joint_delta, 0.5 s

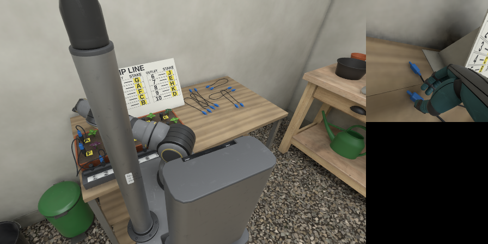R joints -52 74 -43 57 6 44 88, 620 224 860, 13 11 -99, 67 -74 0, 20, tips 13 23 104, 18 56 105, 4 55 105. Torso joints 591. Base. Camera -334 156 1544, 71 -32 -63, -40 -91 0

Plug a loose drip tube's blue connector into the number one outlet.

R504512501483501505506499t500500500i500500500m500500500 B500500500
